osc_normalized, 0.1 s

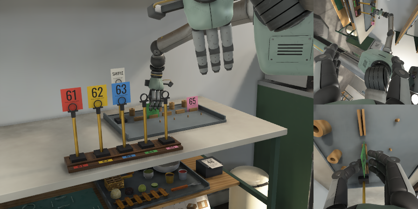R 640 -523 74, 10 12 -99, -69 73 2, 13, tips 0 -15 145, 23 13 147, 0 16 146, -23 16 146. L 206 366 495, 11 -87 -47, 24 -44 87, 126, tips 0 76 145, 23 -74 147, 0 -74 147, -23 -74 147. Base. Camera 101 1000 527, 31 -91 -27, -95 -31 -3

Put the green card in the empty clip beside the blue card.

[0.000, 0.000, 0.000, 0.000, 0.000, 0.000, 0.91, 0.000, 0.008, 0.000, 0.000, -0.009, 0.000, 0.000, -0.007, 0.000, 0.000, -0.007, 0.000, 0.000, 0.000, 0.000, 0.000, 0.000, 0.000, -1.00, 0.000, 0.000, 0.000, 0.000, 0.000, 0.000, 0.000, 0.000, 0.000, 0.000, 0.000, 0.000, 0.000, 0.000, 0.000]
